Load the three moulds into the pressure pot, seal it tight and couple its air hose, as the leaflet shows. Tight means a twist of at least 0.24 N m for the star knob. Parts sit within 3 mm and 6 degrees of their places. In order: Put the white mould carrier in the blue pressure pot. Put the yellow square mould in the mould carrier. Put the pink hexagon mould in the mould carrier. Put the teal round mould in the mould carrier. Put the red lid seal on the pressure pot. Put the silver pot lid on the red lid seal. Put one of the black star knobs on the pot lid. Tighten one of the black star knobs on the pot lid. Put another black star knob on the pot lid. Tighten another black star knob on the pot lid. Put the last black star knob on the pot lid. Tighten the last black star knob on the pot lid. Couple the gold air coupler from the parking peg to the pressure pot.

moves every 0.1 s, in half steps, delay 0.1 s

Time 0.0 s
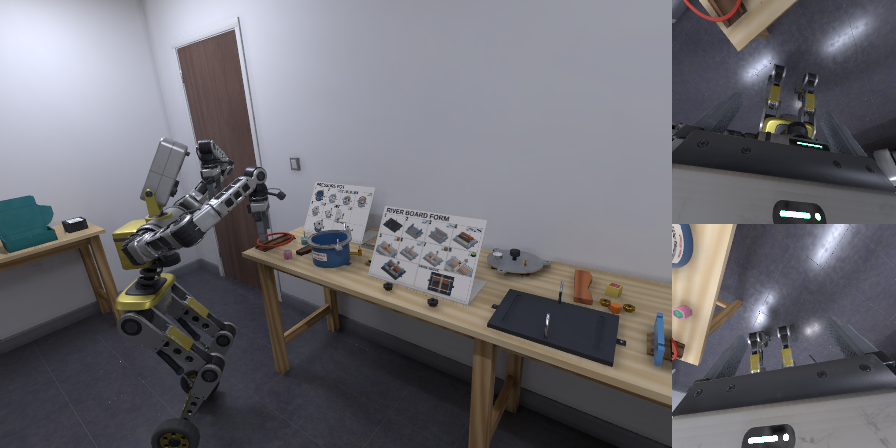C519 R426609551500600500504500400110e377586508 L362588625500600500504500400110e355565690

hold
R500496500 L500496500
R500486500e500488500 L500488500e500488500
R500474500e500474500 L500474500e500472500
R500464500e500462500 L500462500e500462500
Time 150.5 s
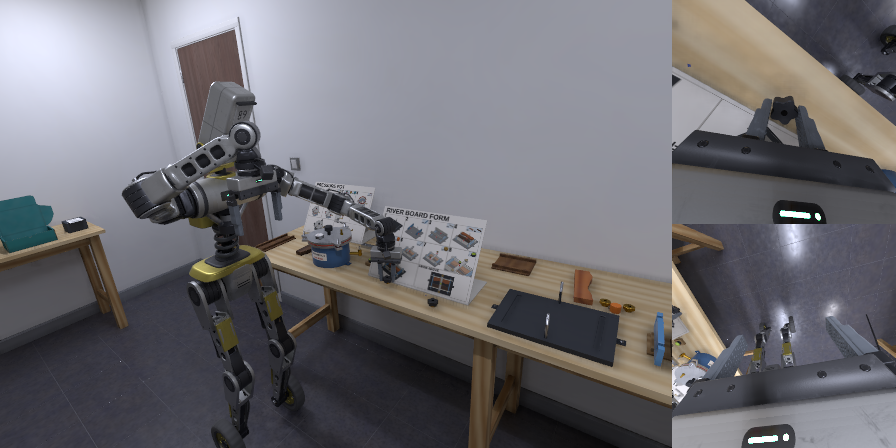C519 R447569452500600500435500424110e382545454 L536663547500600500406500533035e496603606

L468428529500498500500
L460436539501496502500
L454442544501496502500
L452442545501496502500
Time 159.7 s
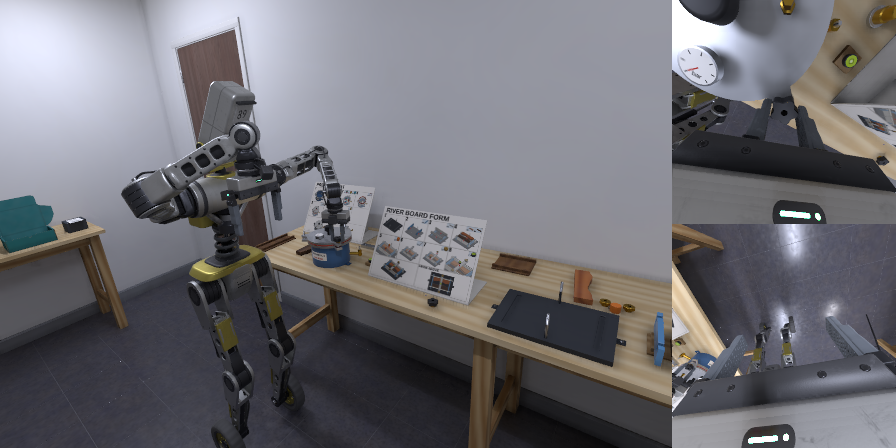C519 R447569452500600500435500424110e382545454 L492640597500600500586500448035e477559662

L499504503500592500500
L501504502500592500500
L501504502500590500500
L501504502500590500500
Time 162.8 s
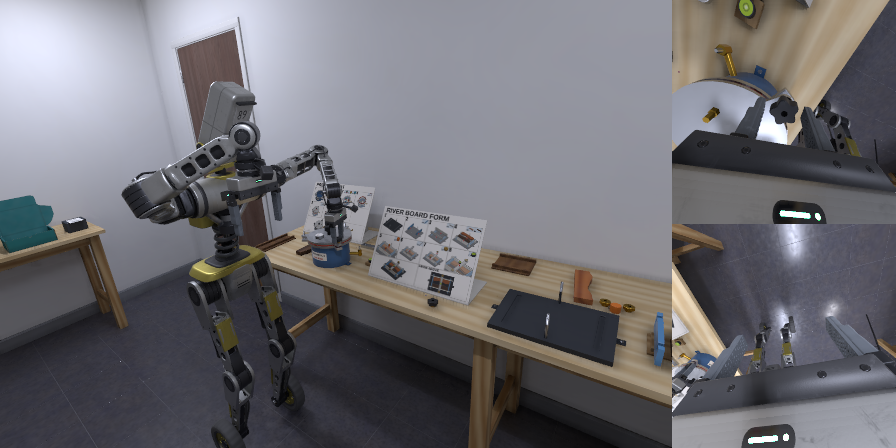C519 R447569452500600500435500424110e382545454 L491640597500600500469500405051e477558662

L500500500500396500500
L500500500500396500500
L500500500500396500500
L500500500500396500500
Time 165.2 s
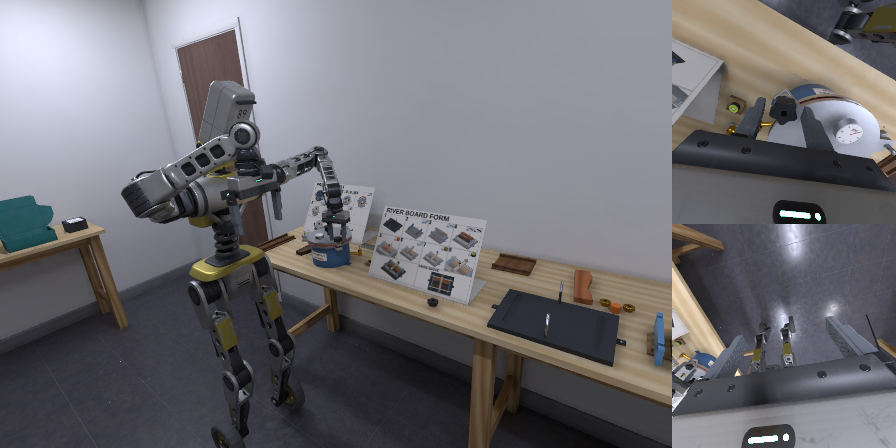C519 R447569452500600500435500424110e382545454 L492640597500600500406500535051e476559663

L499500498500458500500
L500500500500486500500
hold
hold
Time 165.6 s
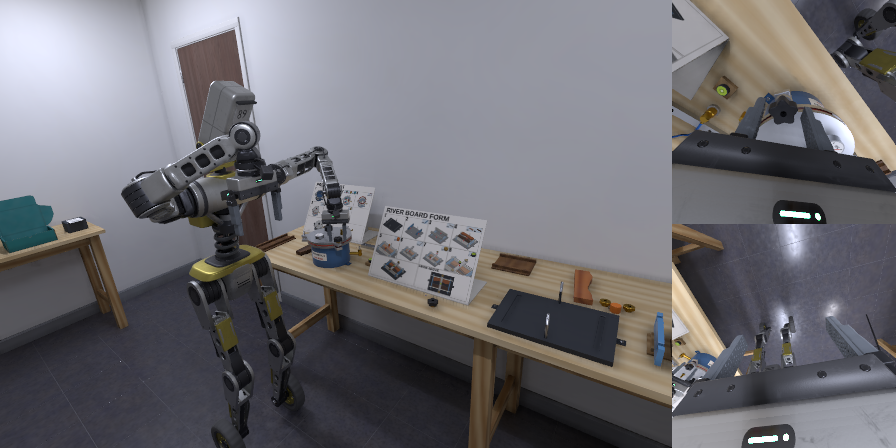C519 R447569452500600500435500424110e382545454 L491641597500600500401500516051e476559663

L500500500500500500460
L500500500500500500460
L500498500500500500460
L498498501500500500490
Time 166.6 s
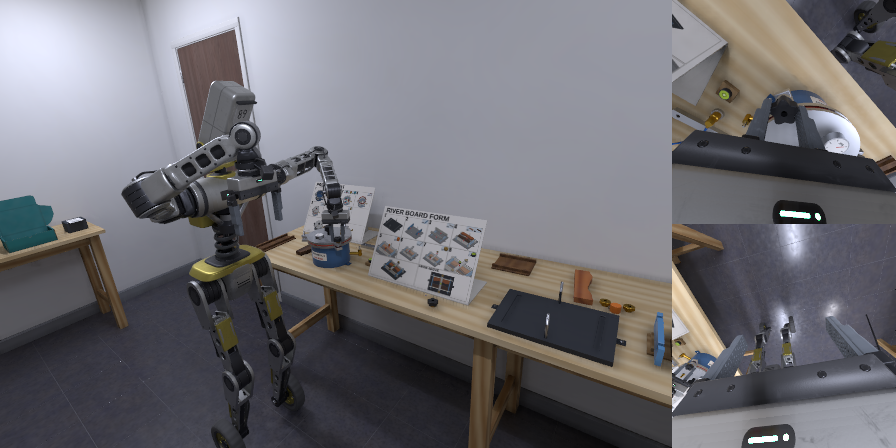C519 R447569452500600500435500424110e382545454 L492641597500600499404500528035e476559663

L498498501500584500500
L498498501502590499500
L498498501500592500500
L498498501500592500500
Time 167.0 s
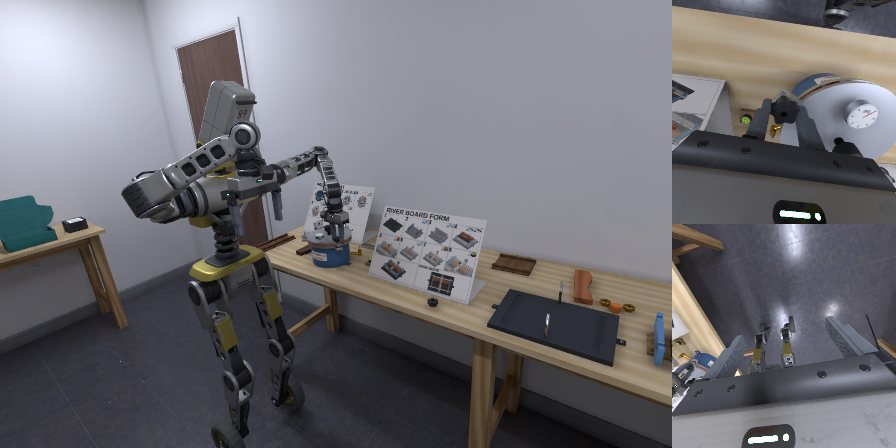C519 R447569452500600500435500424110e382545454 L492641597500600500446500584035e476559663

L498498501500592500500
L498498501500592500500
L498498501500590500500
L498498501500590500500
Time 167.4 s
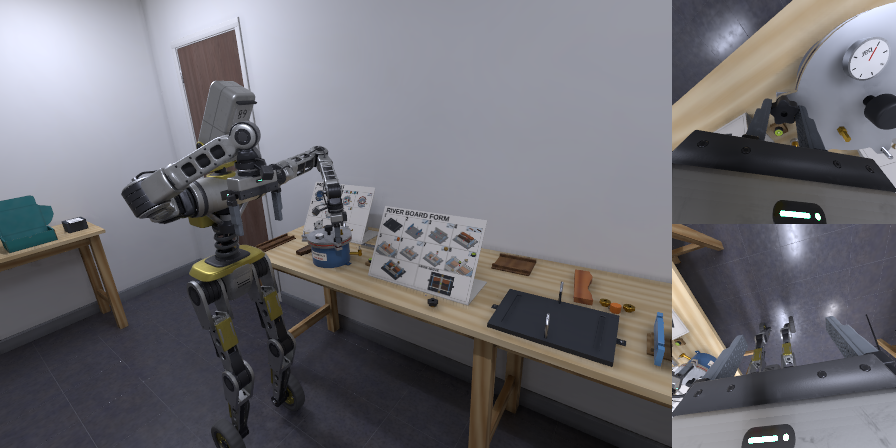C519 R447569452500600500435500424110e382545454 L492641597500600500511500599035e477559662

L498500501500592500500
L498500501500592500500
L498500501500592500500
L498500501500592500500
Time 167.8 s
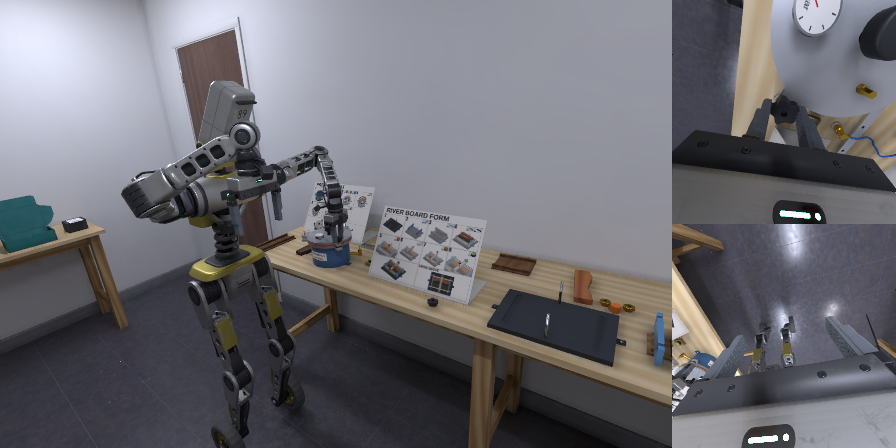C519 R447569452500600500435500424110e382545454 L492641597500600500572500569035e477559662

L498500501500588500500
L500500500500576500500
L500500500500558500500
L500500500500532500500
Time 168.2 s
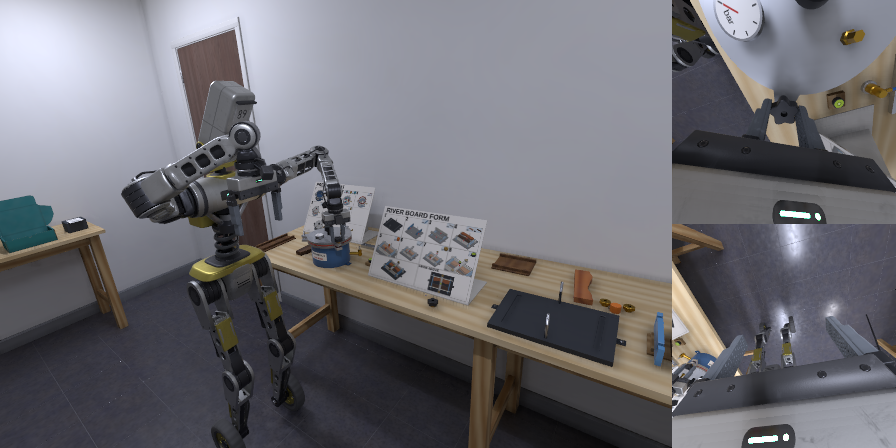C519 R447569452500600500435500424110e382545454 L492641597500600500598500520035e477559662

L500500500500512500500
hold
hold
L501500502500522500500
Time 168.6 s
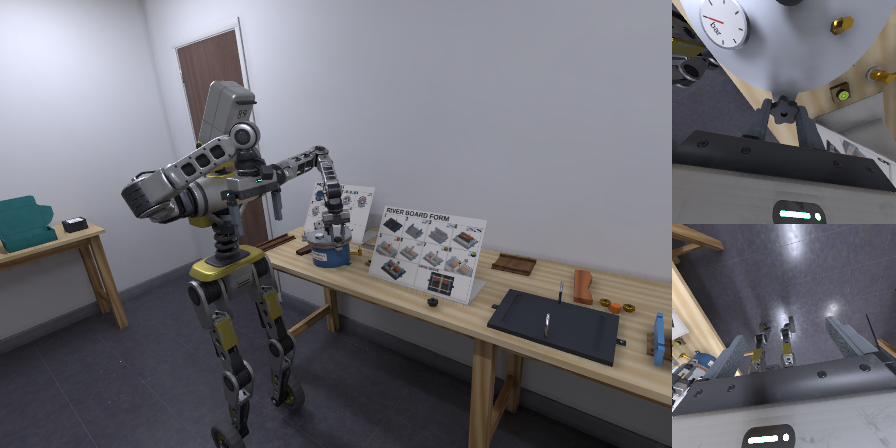C519 R447569452500600500435500424110e382545454 L492641597500600500599500514035e477559662

L501500502500548500500
L501500502500568500500
L501500502500582500500e497504502
L500500500500590500500
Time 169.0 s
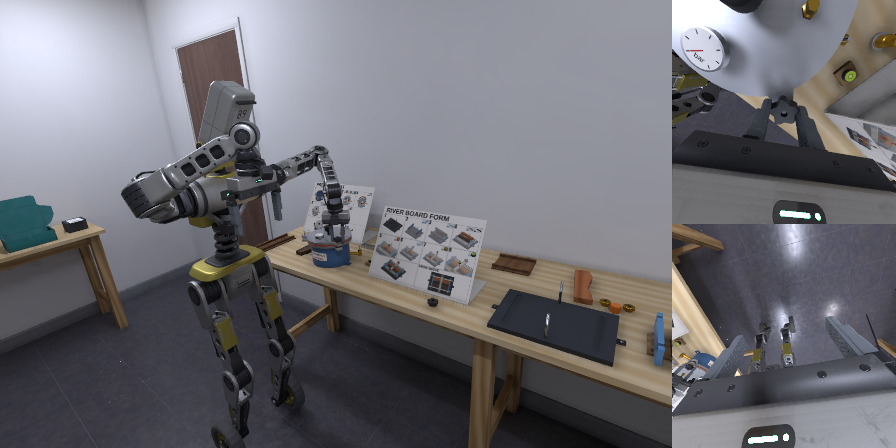C519 R447569452500600500435500424110e382545454 L492641597500600500594500467035e477559662

L500500500500592500500
L500500500500592500500
L501500502500592500500
L501500502500590500500
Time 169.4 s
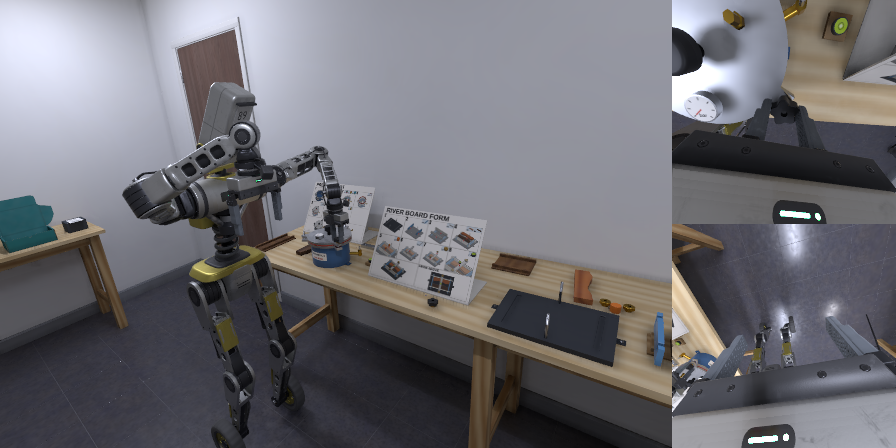C519 R447568452500600500435500424110e382545454 L492641597500600500551500414035e477559662

L501500502500590500500
L501500502500592500500
L501500502500592500500
L500500500500592500500
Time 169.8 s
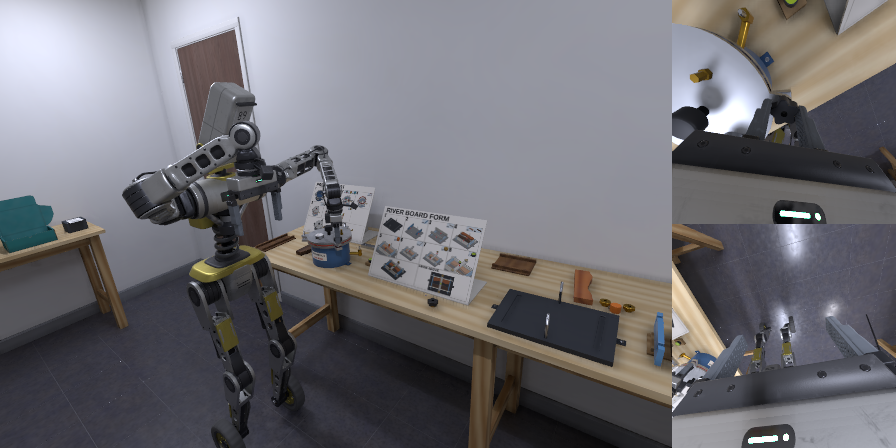C519 R447569452500600500435500424110e382545454 L491641597500600500485500401035e477558662

L500500500500592500500
L500500500500590500500
L500500500500588500500
L500500500500576500500
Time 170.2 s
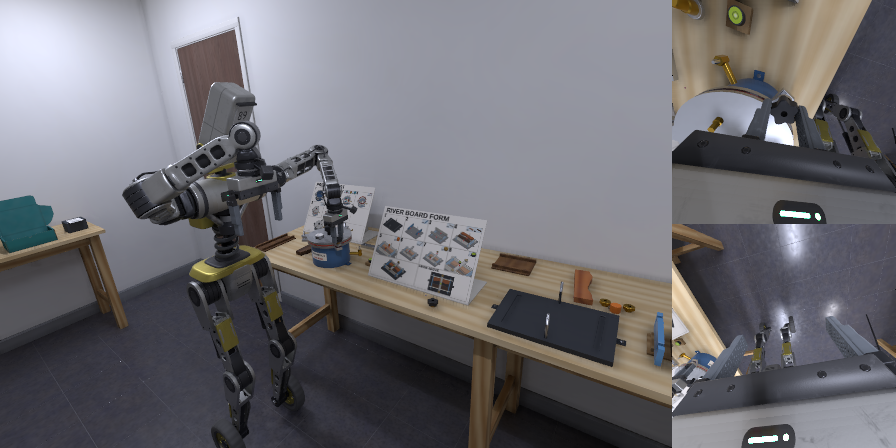C519 R447569452500600500435500424110e382545454 L491641597500600500426500432035e477558662

L500500500500558500500
L500500500500534500500
hold
hold
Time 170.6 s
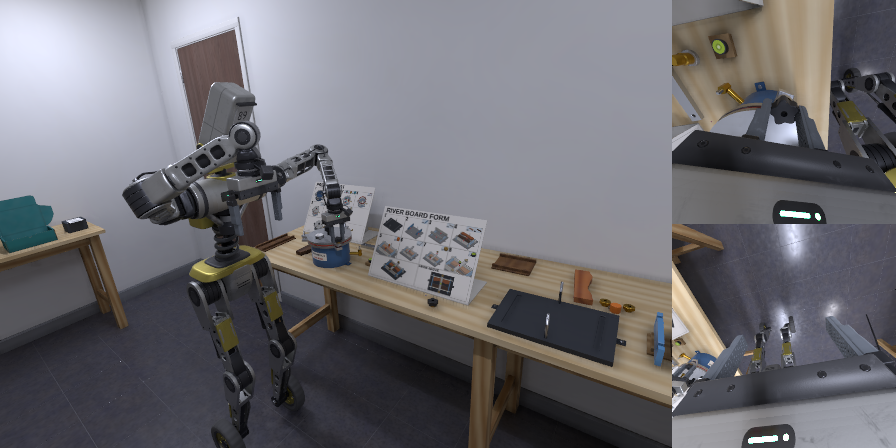C519 R447569452500600500435500424110e382545454 L491641597500600500410500456035e477557662

L500500500500500500516
hold
L501498497
hold
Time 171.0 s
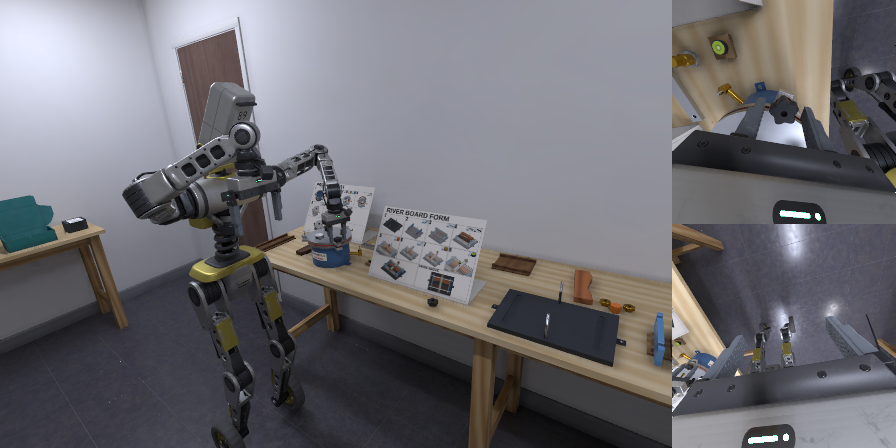C519 R447569452500600500435500424110e382545454 L491641597500600500410500456051e477557662

L500500500
hold
L500500500500494500500
L500500500500468500500
L500500500500440500500
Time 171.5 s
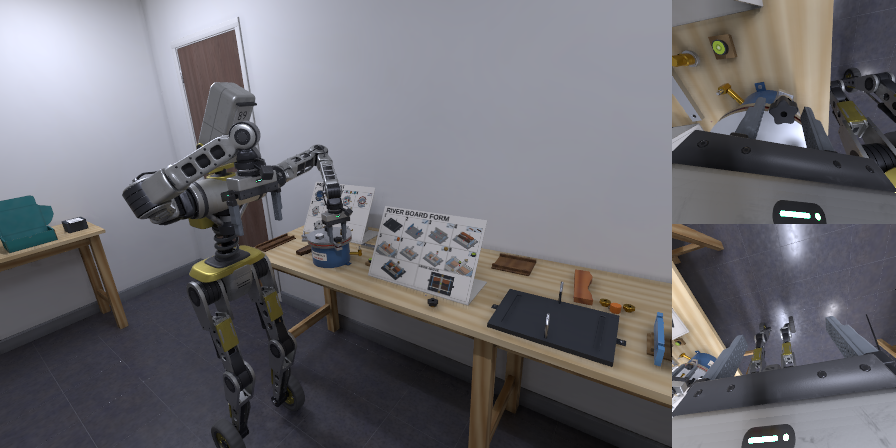C519 R447569452500600500435500424110e382545454 L492641597500600500411500454051e477557662

L500500500500418500500
L500500500500404500500
L498500501500398500500
L498500501500396500500
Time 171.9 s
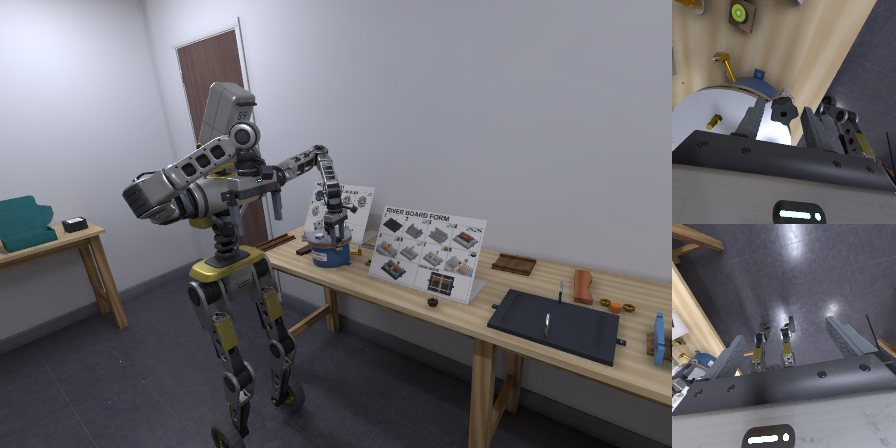C519 R447569452500600500435500424110e382545454 L492641597500600500459500409051e477558662

L500500500500396500500
L500500500500396500500
L500502500500396500500e498508505
L500502500500396500500
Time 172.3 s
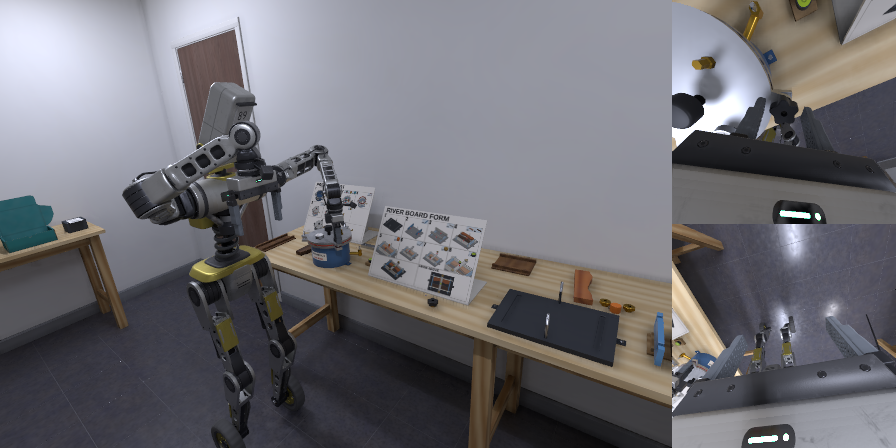C519 R447569452500600500435500424110e382545454 L491641597500600500527500404051e477558662

L500500500500396500500
L500500500500396500500
L500498500499396498500
L500500500499396498500
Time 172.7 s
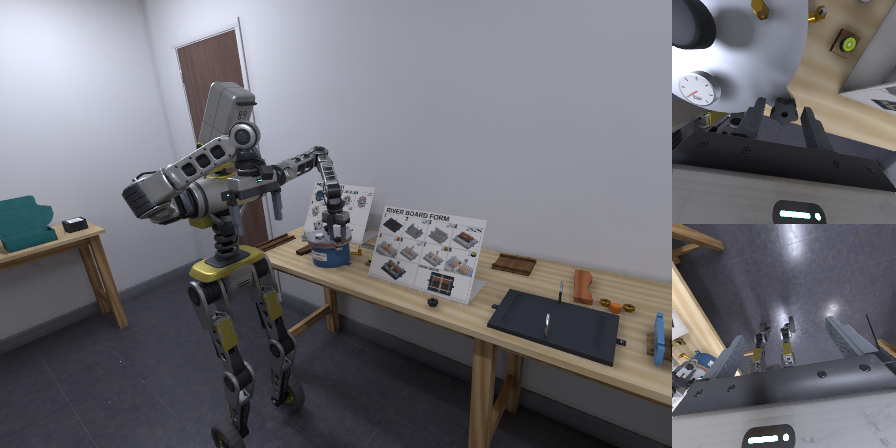C519 R447569452500600500435500424110e382545454 L492641597500600500591500460051e477559662

L500500500500396500500
L502500499500396500500
L502500499500396500500
L499500498500396500500
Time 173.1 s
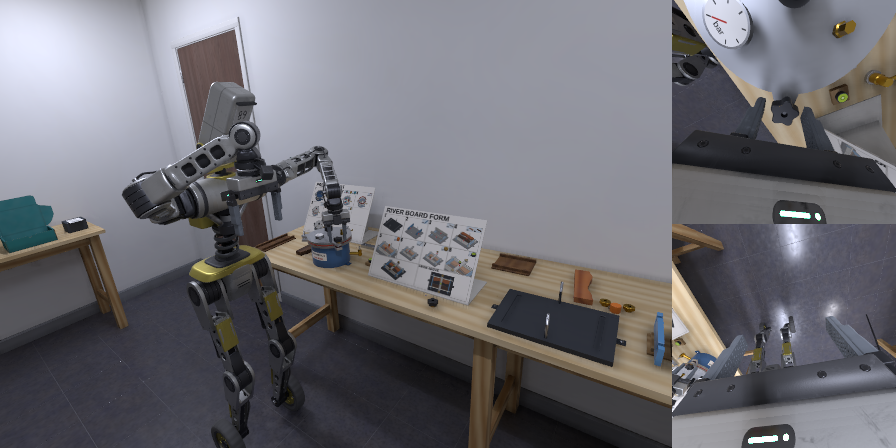C519 R447569452500600500435500424110e382545454 L492641597500600500593500536051e477559662

L499500498500396500500
L500500500500396500500
L501500502500396500500
L500500500500396500500
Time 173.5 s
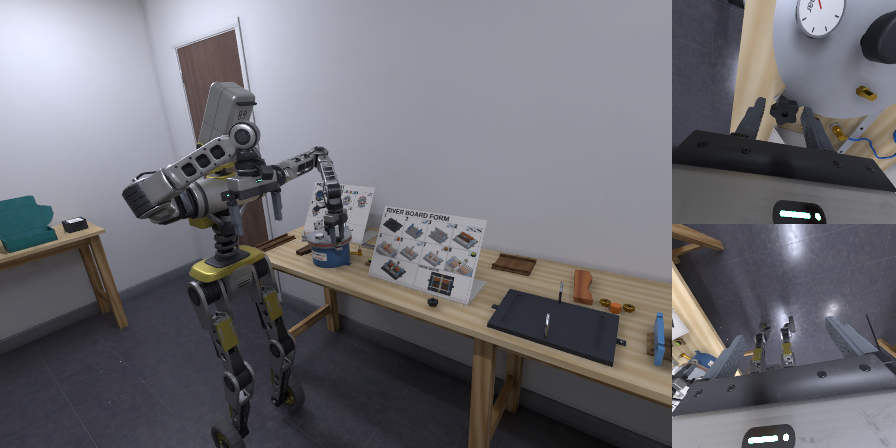C519 R447569452500600500435500424110e382545454 L492641597500600500540500592051e477559662

L500500500500396500500
L498500501500396500500
L498500501500396500500
L500500500500398500500
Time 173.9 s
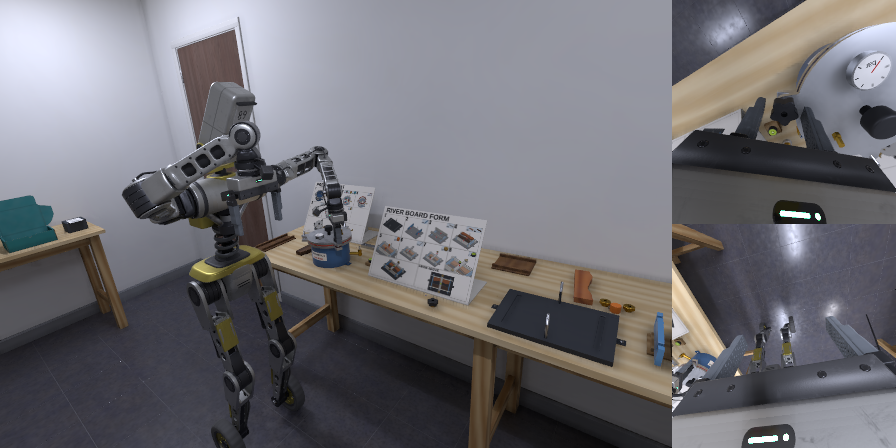C519 R447569452500600500435500424110e382545454 L492641597500600500463500593051e476559662

L500500500500398500500
L500500500500398500500
L500500500500408500500
L502500499500426500500
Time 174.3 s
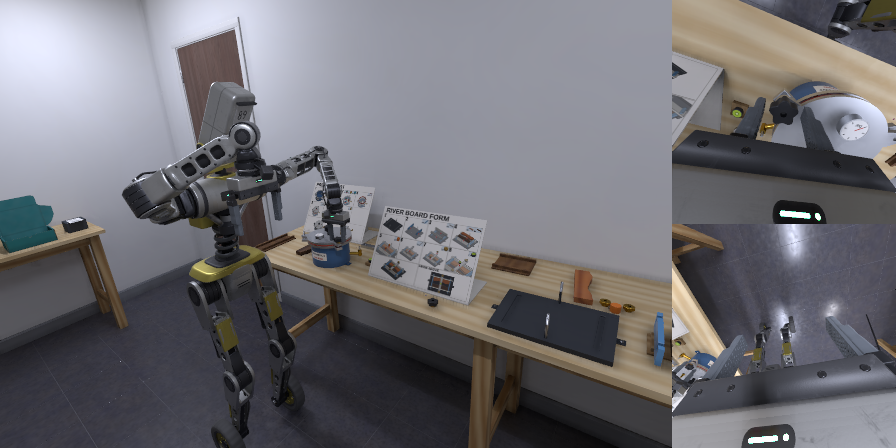C519 R447569452500600500435500424110e382545454 L492641597500600500413500550051e476559663

L502500499500458500500
L500500500500486500500
hold
hold
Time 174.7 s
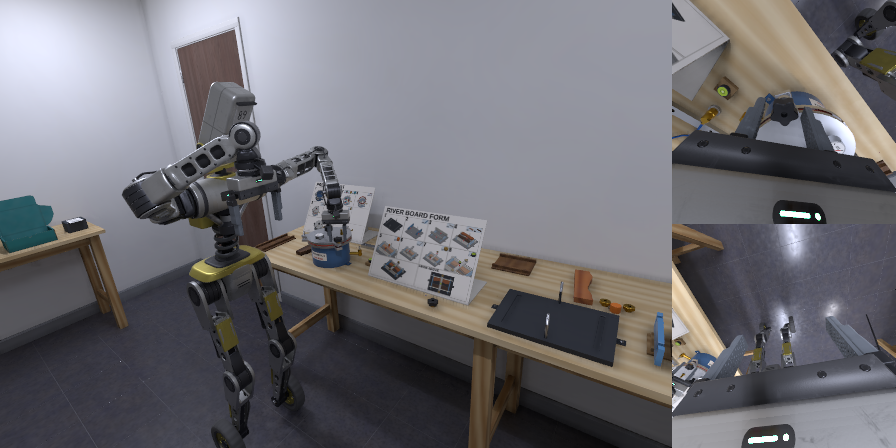C519 R447569452500600500435500424110e382545454 L492641597500600500401500516051e477559662

L500500500500500500460
L501500502500500500460
L500500500500500500460
L500500500500500500490
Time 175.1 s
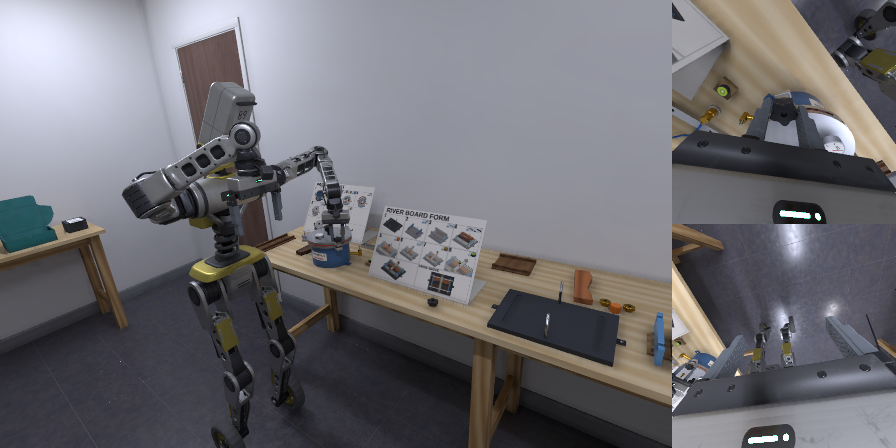C519 R447569452500600500435500424110e382545454 L492641597500600500401500516035e477559662

L500500500500500500490
L500500500500500500490
L500500500500504500500
L501500502500524500500
L501500502500546500500
L501500502500568500500
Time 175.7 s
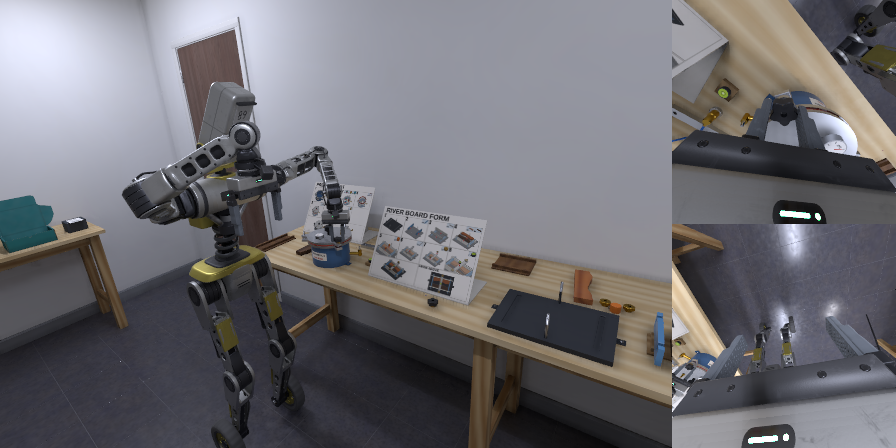C519 R447569452500600500435500424110e382545454 L492641597500600500404500529035e476559662

L501500502500584500500e497506504
L501500502500592500500
L500500500502594499500
L500500500502592499500
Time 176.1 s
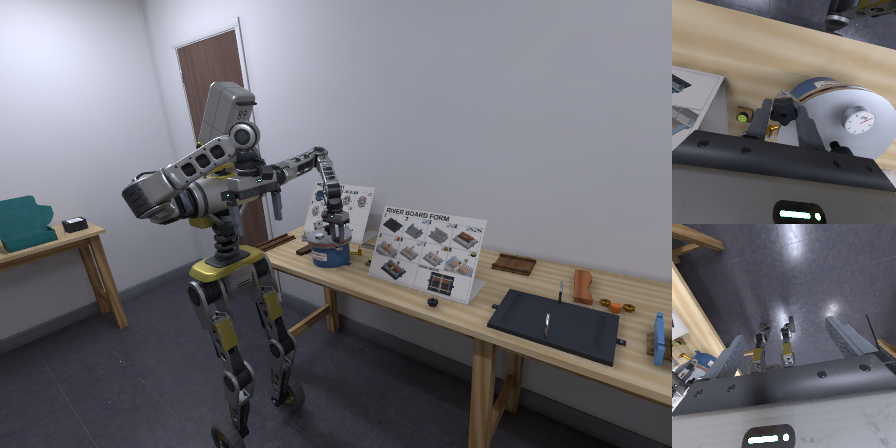C519 R447568452500600500435500424110e382545454 L492641597500600499433500574035e476560663

L500500500500592500500
L500500500500592500500
L500500500500592500500
L500500500500592500500
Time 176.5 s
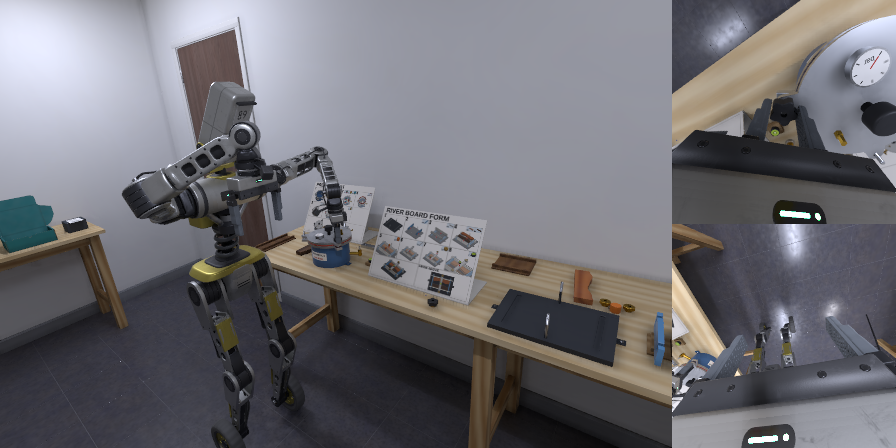C519 R447569452500600500435500424110e382545454 L492641597500600500505500600035e476559663

L500500500500592500500
L500500500500594500500
L502502499500594500500
L502502499500592500500
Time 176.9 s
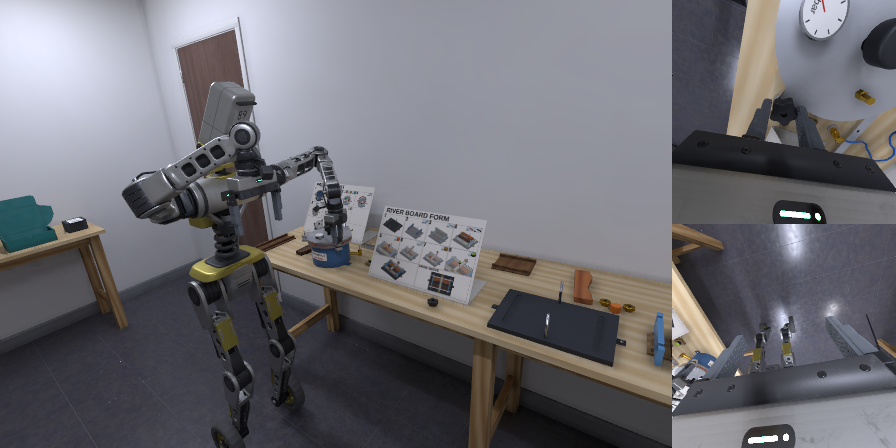C519 R447569452500600500435500424110e382545454 L492641597500600500561500579035e477559662

L501500497500592500500
L499500498500592500500
L499500498500592500500
L499500498500592500500
